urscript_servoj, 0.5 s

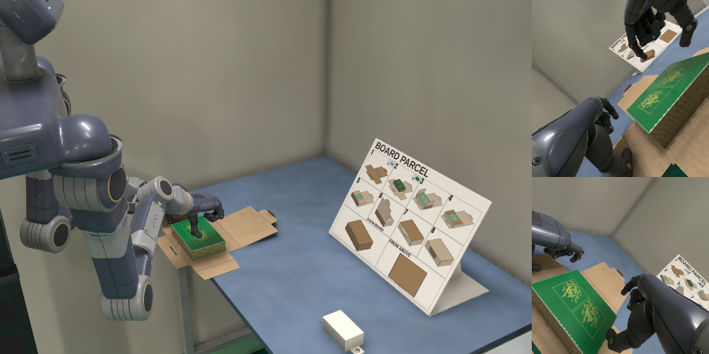R joints -46 14 -11 89 -33 -63 43, 434 125 83, 27 5 -96, 92 30 27, 45, tips 15 6 120, 15 89 122, 6 44 74, -10 40 66, -22 39 60. L joints 35 -9 7 91 69 -58 -90, 441 297 23, 49 -10 -87, -81 32 -49, 38, tips 15 -11 113, 15 -83 115, 6 -44 74, -10 -40 66, -22 -39 60. Torso joints 644. Base. Camera -107 -1206 955, 42 78 -45, 87 -48 -2
servoj([-0.7969, 0.2416, -0.1865, 1.5502, -0.5843, -1.0937, 0.7571]) # right
rq_move(135) # right
set_thumb([0.015, 0.006, 0.120]) # right
set_index([0.015, 0.089, 0.122]) # right
set_middle([0.006, 0.044, 0.074]) # right
set_ring([-0.010, 0.040, 0.066]) # right
set_little([-0.022, 0.039, 0.060]) # right
servoj([0.6054, -0.1542, 0.1141, 1.5800, 1.2010, -1.0139, -1.5703]) # left
rq_move(154) # left
set_thumb([0.015, -0.011, 0.113]) # left
set_index([0.015, -0.083, 0.115]) # left
set_middle([0.006, -0.044, 0.074]) # left
set_ring([-0.010, -0.040, 0.066]) # left
set_little([-0.022, -0.039, 0.060]) # left
set_torso([0.644])
set_base([0.000, 0.000, 0.0000])

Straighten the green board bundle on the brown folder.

servoj([-0.8185, 0.5683, -0.1190, 1.2690, -0.3034, -1.3826, 0.6715]) # right
rq_move(112) # right
set_thumb([0.017, -0.001, 0.125]) # right
set_index([0.015, 0.094, 0.125]) # right
set_ring([-0.010, 0.040, 0.067]) # right
set_little([-0.021, 0.039, 0.059]) # right
servoj([0.6065, -0.1550, 0.1149, 1.5739, 1.2085, -1.0142, -1.5795]) # left
rq_move(152) # left
set_thumb([0.015, -0.010, 0.114]) # left
set_ring([-0.010, -0.041, 0.066]) # left
set_little([-0.021, -0.039, 0.060]) # left
set_base([0.000, 0.000, -0.0002])
